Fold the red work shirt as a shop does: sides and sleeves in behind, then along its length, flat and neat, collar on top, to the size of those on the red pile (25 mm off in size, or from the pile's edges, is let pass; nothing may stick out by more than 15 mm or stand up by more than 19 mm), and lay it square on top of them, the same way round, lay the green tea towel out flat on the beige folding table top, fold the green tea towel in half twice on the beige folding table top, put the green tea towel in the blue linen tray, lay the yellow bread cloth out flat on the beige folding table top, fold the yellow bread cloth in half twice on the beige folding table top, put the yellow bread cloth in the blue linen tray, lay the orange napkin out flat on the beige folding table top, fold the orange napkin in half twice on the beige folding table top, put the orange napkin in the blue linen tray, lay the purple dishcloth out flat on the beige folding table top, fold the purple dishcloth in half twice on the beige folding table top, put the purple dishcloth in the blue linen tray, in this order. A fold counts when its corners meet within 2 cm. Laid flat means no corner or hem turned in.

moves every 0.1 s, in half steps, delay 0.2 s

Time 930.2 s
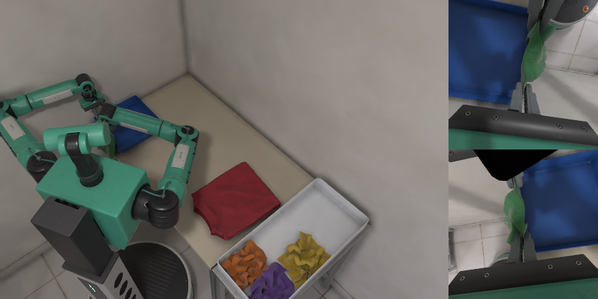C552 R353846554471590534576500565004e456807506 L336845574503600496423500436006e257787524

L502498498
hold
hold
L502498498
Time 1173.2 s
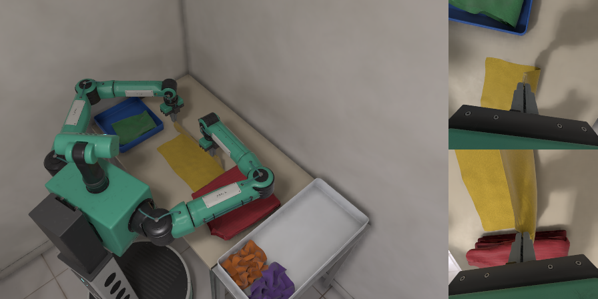C552 R483849515504600496575500567002e531790439 L432849570500600500575500566002e340792563

R465526462 L463526463
R467530462498498498500 L465530464500498500500
R467536464 L467532466
R469538466 L469536466
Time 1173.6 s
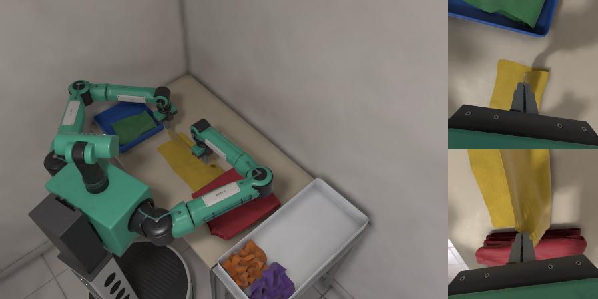C552 R475854507507599491573501568002e530791441 L424854562500600500573500568002e332795564

R469540468 L469540468
R469542468 L469542468
R472542472 L472544470
R474542473 L474544471e486516498
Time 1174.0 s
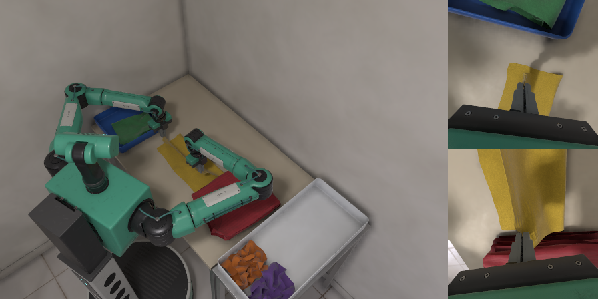C552 R468863500508599491573500568002e530796441 L417863555500600500573500568002e325799563

R476544473 L476546473
R478546475e493520509 L477546477
R481542480 L479544481
R486536484 L486536486
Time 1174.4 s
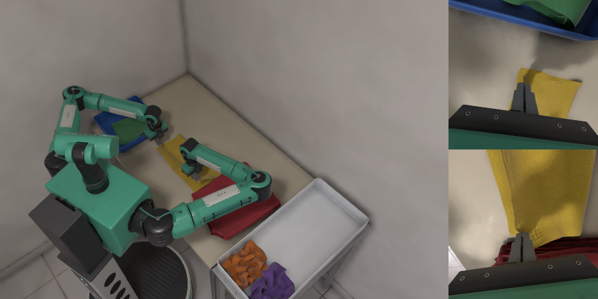C552 R463872495508599491573501568002e530801442 L412872550500600500573500568002e322802563

R490528487 L490530489
R495516493 L493516493
hold
hold
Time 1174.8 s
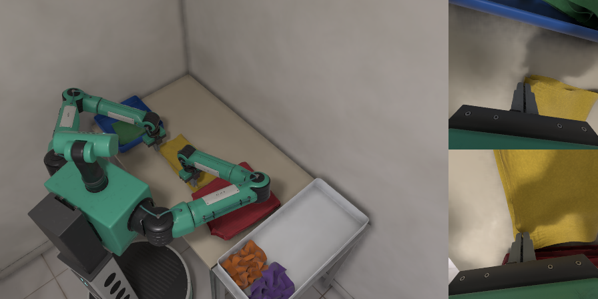C552 R461879493508599491573501568002e529804443 L409879547500600500573501568002e320805562

R500498498
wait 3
R502500498 L502498500
hold
hold
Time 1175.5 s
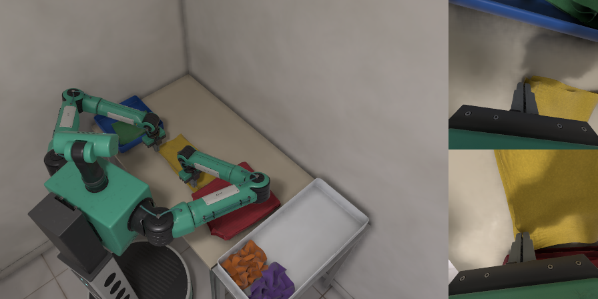C552 R461879492508599491573500568002e529805443 L409880547500600500573500568002e320805562

hold
R498500498500500500510 L500500498500500500515
R497502496 L500502498500500500510
hold
R500500498
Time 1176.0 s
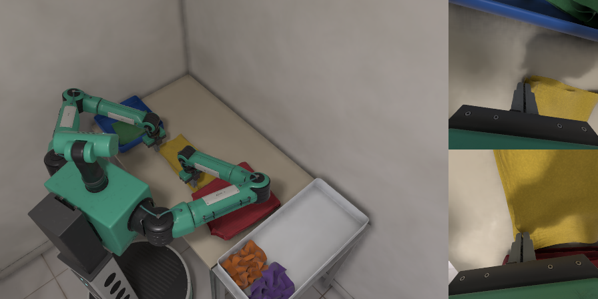C552 R461880492508599491573501568008e529805443 L409880547500600500573500568006e320805562

hold
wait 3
R495498497 L495498495
R493498493 L493498493
R488494489 L488492489
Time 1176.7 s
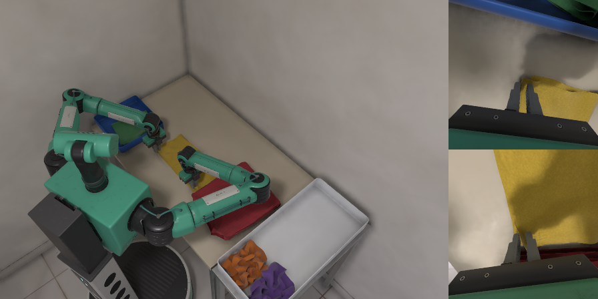C552 R461880492508599491573501568012e529805443 L409880547500600500573501568012e320806562

R486486490500500500503 L488486487500500500503
R487476494 L488478489
R490472497500502500503 L491474493500502502503
R492468503500506500500 L493472495500510500500
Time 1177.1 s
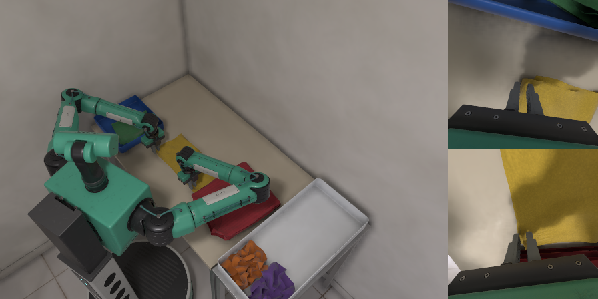C552 R459879491508599491573501568015e529805444 L408879546500600500573500568015e318805562

R493468509502512502503 L495474497500518500504
R494470515505520503500 L496478501500526500500
R495474519506524503504 L498480502500532500503
R497476521508524503500 L501484504500536500500
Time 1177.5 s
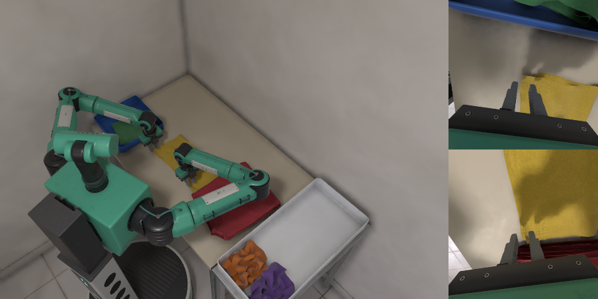C552 R457873492507599491576500565021e528802445 L406874545500600500578500563022e316803562

R497476523506524503503 L501486504500536500503
R499476524507524505500 L501486504500536500500
R499478524507524505503 L501486504500534500503
R500482526506526503500 L501488504502534500500
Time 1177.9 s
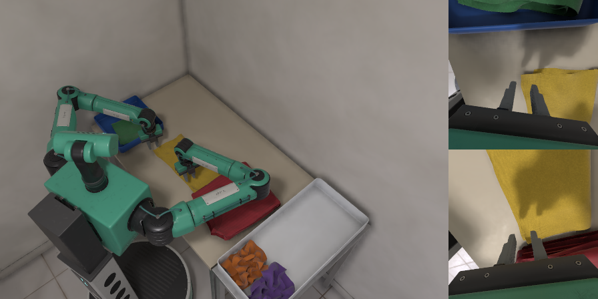C552 R456867497503600495587500549028e529801444 L406870546500600500592501539028e316801562

R498484529506526501503 L501490504502534500503e504486501
R498488533504524501500e492490515 L501492504500532500500
R499490534502522500503 L503494504500528500503
R499490538500522500500 L503496504500528500500
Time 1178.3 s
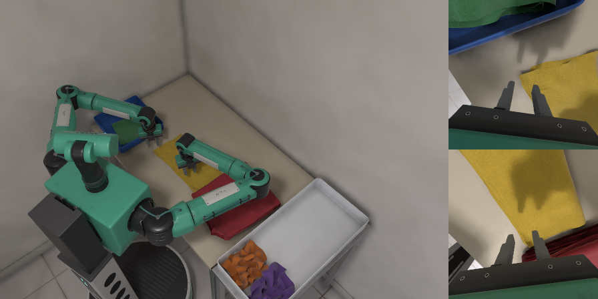C552 R456864502500600499594500534034e528800445 L406869547500600501598500518034e316799562

R497494539500524500503 L503500504500528500503
R499496540500524500500 L503498506500528500500
R499496538502522500500 L505498503500528500503
R499496540502522500500 L505498503500528500500
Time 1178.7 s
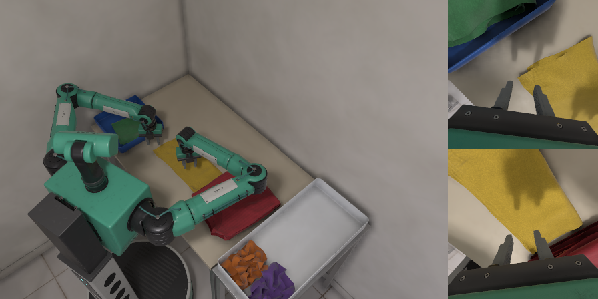C552 R456862512500600499599500516040e525799451 L407868549500600500600500495040e316798562

R499494540502522500505 L505498503500526500500
R501496534500520500500 L503498504500524500500
R502498528500518500500 L502498502502520500500
R501498520500512500500 L502498500502514500500
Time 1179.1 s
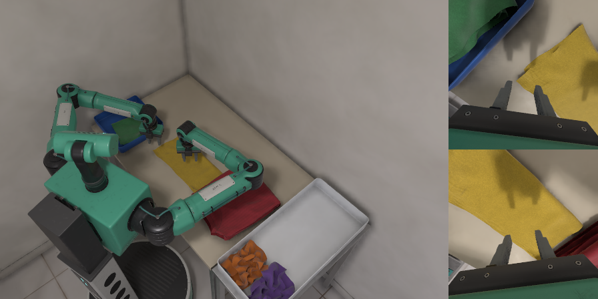C552 R456862519500600500600500502045e522799455 L408868550500600500597500477043e317798562

R499498510502508500500 L502498500500510500505
hold
R500498498
hold
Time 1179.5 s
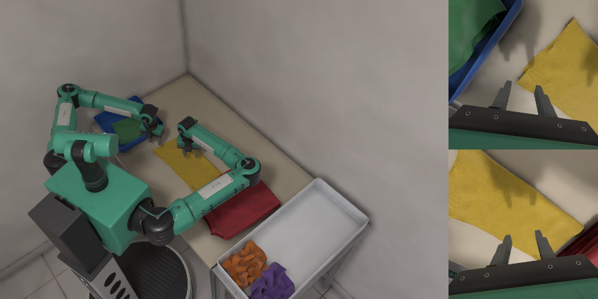C552 R456862525500600500600500491045e520799457 L408868551500600500594500466048e317798562

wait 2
L500498498500500500503
hold
L500498498500500500495
hold
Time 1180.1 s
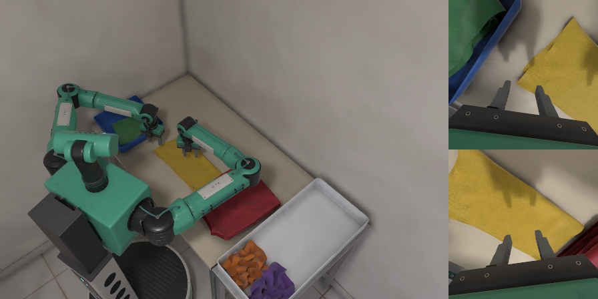C552 R456862525500600500600500491045e520799457 L408868551500600500594500466050e317798562

L500498498502498500500
R502498500500502500500 L500500498502494500500
R504498499500504500500 L500500498500488500500
R506496499500506500500 L500500498500482500500
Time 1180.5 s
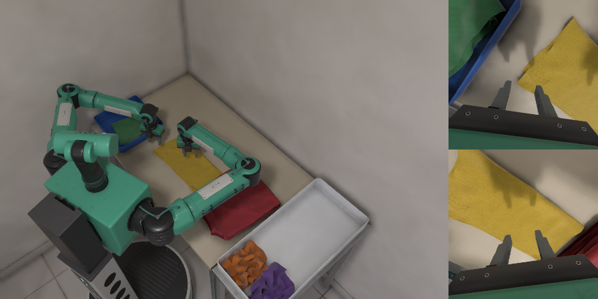C552 R456862525500600500600500491045e520799457 L408868551500600500594500466045e317798562

R510496499500508500500 L500502500500476500505
R512496498500508500500 L498504500500470500500
R512496498500510500500 L498504502500466500500
R512494498500510500500 L500502502500464500500
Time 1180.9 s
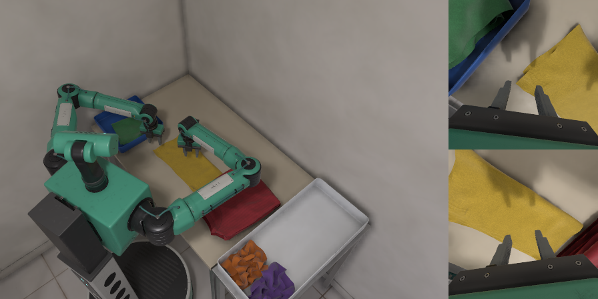C552 R457861525500600500599500487045e521799457 L408869551500600501598500478050e317798562

R512494498500510500500 L500502500500464500500
R514494500500510500500 L500502500500464500500
R514494500500512500500 L498504500500464500504
R512494500500512500500 L498504502500466500500
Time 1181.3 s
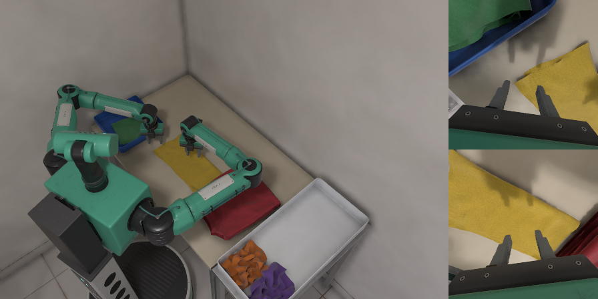C552 R460861525500600500598500481045e522799456 L408870552500600500600500503050e317800562

R512496498500510500500 L500504502500466500500
R512496500500510500500 L500504502500466500500
R514494502500510500500 L500506500500466500500e508500501
R515494504502512500500 L500508500500466500500
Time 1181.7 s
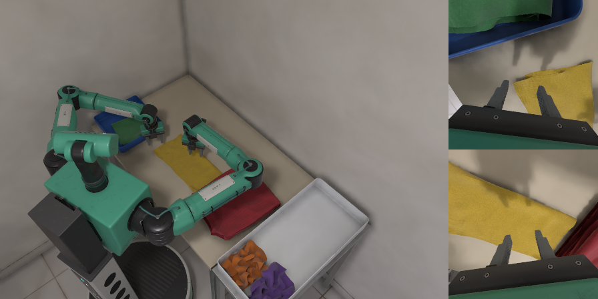C552 R462860525500600500596500473045e523798454 L408871552500600500596500529054e317801562

R515494506502516500500 L500510500500464500500
R517494508500522500500 L500512502500464500500
R517494510500526500500 L500516502502464500500
R518494514500526500500 L500518500502466500500
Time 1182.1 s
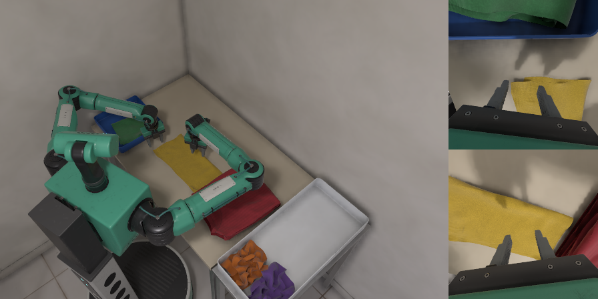C552 R466859527500600500593500464045e523798453 L408873553500600500585501552054e317801562

R516494516500526500500 L500520500500470500500
R515496518500528500500 L500520500500474500500
R510496517500528500500 L500518500500482500500
R506496515500526500500 L500516498
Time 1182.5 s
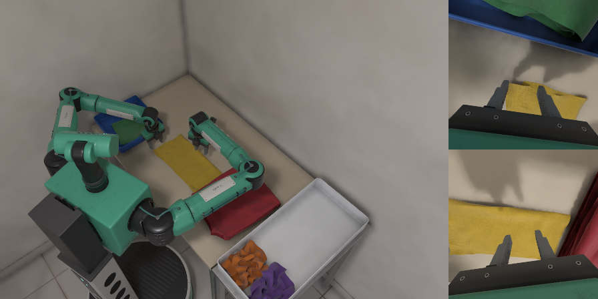C552 R470858530500600500583500445045e523798454 L408877554500600500568501573054e317805562

R502498512500522498500 L500512498
R501498508502514498500 L500508498
R500498502502508500500
hold
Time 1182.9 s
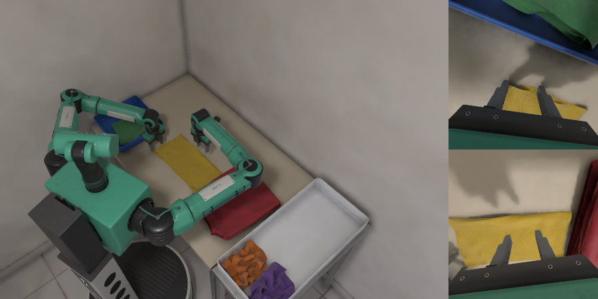C552 R471858533500600500573500432045e522798455 L408881554499600500564501577054e318806562

R500500498
hold
hold
L501502496
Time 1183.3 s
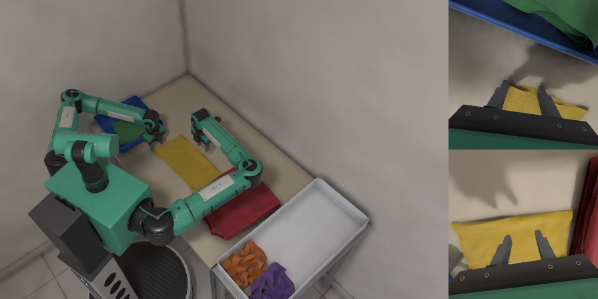C552 R471858534500600500571500429045e522798456 L408881554499600500564501577054e318806562

L503504495
hold
hold
hold
